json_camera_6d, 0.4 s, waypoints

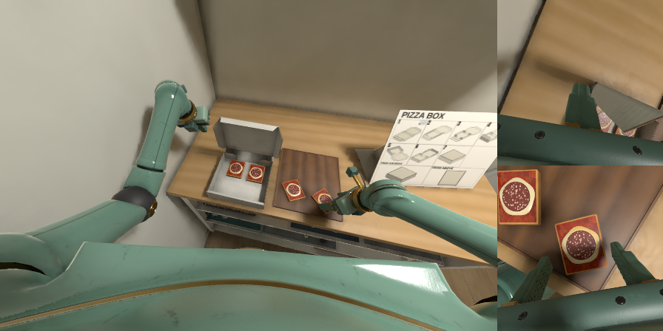R 305 129 605, -18 24 96, 88 -39 26, 81. L -175 -143 646, 15 18 97, 99 -5 -15, 0. Base. Camera 1512, 0 -55 -83
{"right": {"position": [0.305, 0.129, 0.605], "rotation": [-0.437, -0.889, 0.138, 0.882, -0.393, 0.260], "gripper": 0.081}, "left": {"position": [-0.175, -0.143, 0.646], "rotation": [-0.017, -0.982, 0.189, 0.988, -0.046, -0.148], "gripper": 0.000}, "base": [0.000, 0.000, 0.000]}

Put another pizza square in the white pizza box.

{"right": {"position": [0.299, 0.136, 0.639], "rotation": [-0.436, -0.889, 0.139, 0.883, -0.392, 0.259], "gripper": 0.081}, "left": {"position": [-0.175, -0.143, 0.646], "rotation": [-0.017, -0.982, 0.189, 0.988, -0.046, -0.148], "gripper": 0.000}, "base": [0.000, 0.000, 0.000]}
